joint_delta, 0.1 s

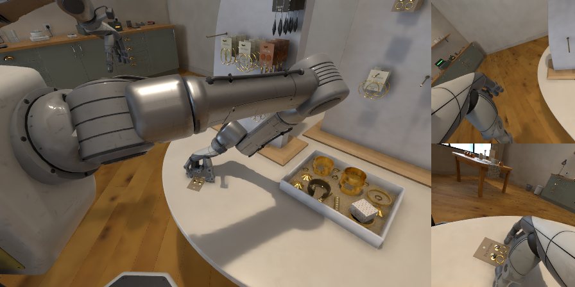R joints 57 79 -107 104 -31 31 96, 399 -290 5, -32 11 -94, 34 94 0, 31, tips 14 18 122, 17 83 124, 6 47 80, -11 43 71. L joints 96 39 -59 96 -112 97 -107, 596 -14 393, 0 0 -100, -100 0 0, 104, tips 9 10 133, 25 -112 135, 6 -113 135, -11 -113 131. Torso joints 680. Camera -167 -401 584, 81 6 -59, 4 -100 -4

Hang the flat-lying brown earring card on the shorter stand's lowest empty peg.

R495497501495503500495496t500504500i499496500m501500500r500500500 L501499500498500500499500
